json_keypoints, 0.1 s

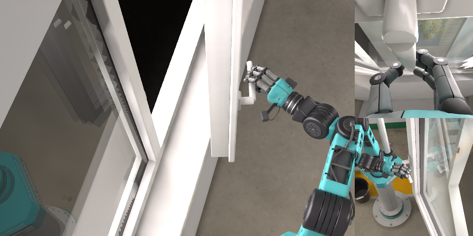R 486 -96 1424, 92 38 1, -2 1 100, 11, tips 0 -18 123, 19 -3 119, 0 7 120, -19 4 120. Camera -104 330 2709, 41 -13 -90, -46 -88 -8
{"arm": {"points": [374.8, -142.1, 1422.4, 485.8, -96.2, 1408.2, 485.3, -95.8, 1439.1], "thumb": [0.0, -18.2, 122.6], "index": [19.3, -2.9, 118.7], "middle": [0.0, 7.4, 120.3], "ring": [-19.3, 4.3, 120.3]}}

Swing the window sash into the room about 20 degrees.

{"arm": {"points": [369.6, -153.0, 1424.5, 479.9, -105.4, 1415.7, 479.6, -105.2, 1435.7], "thumb": [0.0, 8.3, 109.6], "index": [19.3, -5.0, 117.0], "middle": [0.0, 3.0, 118.4], "ring": [-19.3, -2.5, 117.2]}}
